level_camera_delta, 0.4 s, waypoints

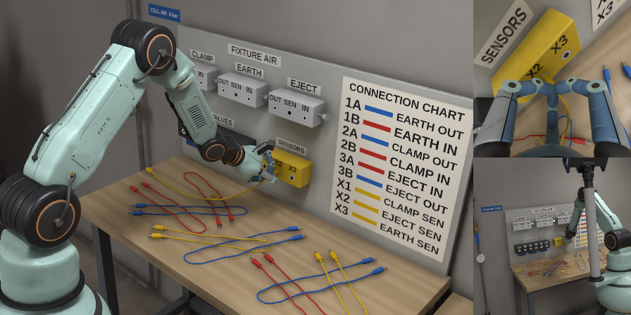R 104 746 1341, 66 60 44, -24 73 -64, 2, tips 0 -4 129, 7 8 132, -10 7 132. Base. Camera 880, 0 46 89, 100 0 0

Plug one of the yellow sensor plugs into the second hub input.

R499501499501500499498t500502499i489490493m510493493 B500500500
